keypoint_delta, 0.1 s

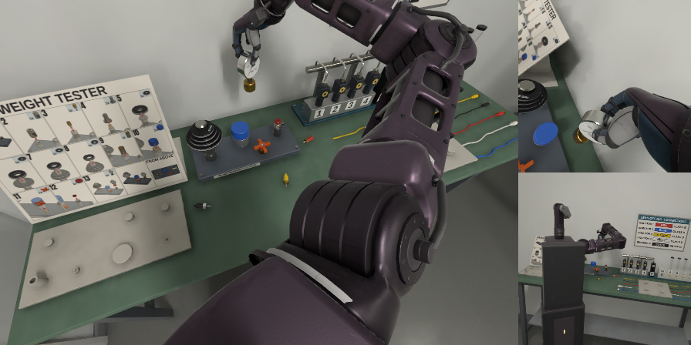R -29 289 530, -1 100 0, -76 -1 65, 19, tips 13 23 104, 20 54 106, 5 54 105, -9 35 47, -18 36 43. Base. Head -50 56. Camera 568, 0 83 55, 100 0 0

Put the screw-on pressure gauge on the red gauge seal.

R544543493491499511512499490t502519494i499490497m499491496r500500500l500500500 B500500500
